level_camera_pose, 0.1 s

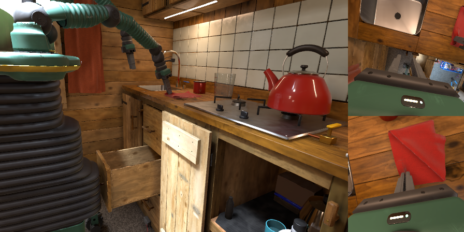R -22 176 1277, 32 93 19, 51 0 -86, 3. L -271 42 1415, 17 98 13, 51 2 -86, 34. Base. Camera 1117, 1 25 97, 100 -4 0
R495544569532593519551500414003 L432510604517598513551502414034 B500500500

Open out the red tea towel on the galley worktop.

R495540568531593518551500414005 L432511604
